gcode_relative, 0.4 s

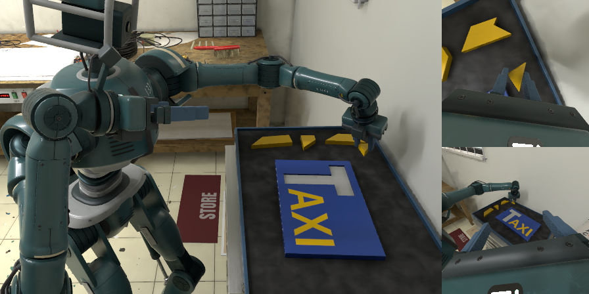R 367 -140 385, 39 87 -29, 91 -31 29, 110. L 602 423 65, 9 37 -92, 98 -18 2, 30. Base. Camera 719 -608 695, -42 72 -55, 87 50 -1

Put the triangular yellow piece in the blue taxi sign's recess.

T2 G91 G1 X-41.8 Y-62.9 Z-2.8 A2.1 B-2.4 C-5.9 S20.2
